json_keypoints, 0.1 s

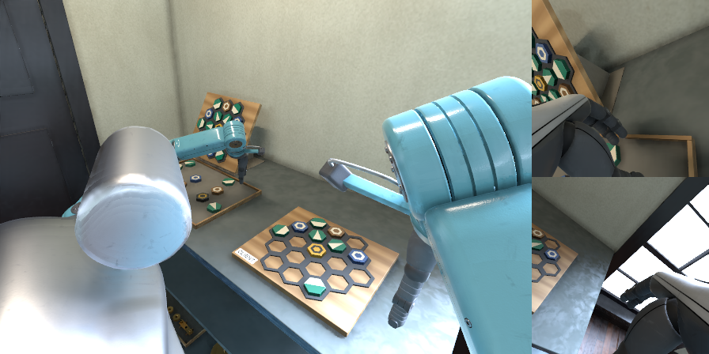R 482 -297 295, 0 0 -100, 100 0 0, 96, tips 15 -12 123, 21 106 124, 4 106 125. L 658 435 68, -1 0 -100, -55 -83 1, 48, tips 15 -15 124, 21 -78 125, 4 -79 125. Base. Camera 199 -374 550, 51 73 -46, 83 -56 3
{"right": {"points": [481.9, -297.2, 415.3, 423.9, -297.2, 295.3, 539.9, -297.2, 295.3], "thumb": [15.1, -11.9, 123.1], "index": [21.2, 105.6, 124.3], "middle": [4.1, 106.2, 125.3]}, "left": {"points": [659.0, 435.3, 187.7, 639.3, 406.4, 67.9, 677.1, 463.3, 67.4], "thumb": [14.6, -15.1, 124.4], "index": [21.1, -78.1, 125.4], "middle": [4.2, -78.8, 125.5]}, "base": [0.0, 0.0, 0.000]}

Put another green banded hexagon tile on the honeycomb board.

{"right": {"points": [481.6, -297.2, 415.6, 423.6, -297.3, 295.6, 539.6, -297.3, 295.6]}, "left": {"points": [651.7, 469.3, 185.7, 635.6, 439.1, 65.6, 667.4, 500.1, 65.7], "thumb": [14.7, -15.3, 124.4], "index": [21.0, -77.9, 125.5], "middle": [4.2, -78.7, 125.5]}, "base": [0.0, 0.1, 0.000]}
